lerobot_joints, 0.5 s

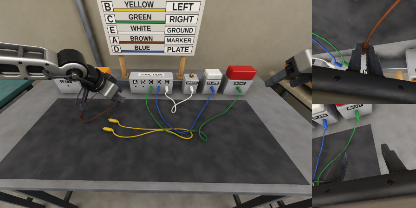R joints 124 83 -108 116 -97 77 34, 449 -384 172, 50 -1 -86, -2 -100 0, 66. L joints 112 47 -121 110 -95 43 29, 500 142 63, 40 -31 -86, 61 80 0, 11. Torso joints 350. Base. Head 0 43. Camera 123 0 387, 73 0 -68, 0 -100 0
{"right_j1.pos": 124.0, "right_j2.pos": 83.4, "right_j3.pos": -108.1, "right_j4.pos": 115.6, "right_j5.pos": -96.6, "right_j6.pos": 77.3, "right_j7.pos": 34.1, "right_grip.pos": 60, "left_j1.pos": 112.0, "left_j2.pos": 46.6, "left_j3.pos": -121.5, "left_j4.pos": 110.0, "left_j5.pos": -95.0, "left_j6.pos": 43.3, "left_j7.pos": 28.6, "left_grip.pos": 10, "t1.pos": 350.5, "forward.pos": 0.0, "left.pos": 0.0, "turn_left.pos": 0.0, "pan.pos": 0.0, "tilt.pos": 42.9}

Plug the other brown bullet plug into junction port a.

{"right_j1.pos": 124.0, "right_j2.pos": 83.5, "right_j3.pos": -108.1, "right_j4.pos": 115.6, "right_j5.pos": -96.6, "right_j6.pos": 77.3, "right_j7.pos": 34.0, "right_grip.pos": 60, "left_j1.pos": 112.5, "left_j2.pos": 36.3, "left_j3.pos": -121.8, "left_j4.pos": 109.4, "left_j5.pos": -106.9, "left_j6.pos": 50.2, "left_j7.pos": 63.6, "left_grip.pos": 0, "t1.pos": 350.4, "forward.pos": -0.1, "left.pos": 0.0, "turn_left.pos": 0.0, "pan.pos": 0.0, "tilt.pos": 42.9}
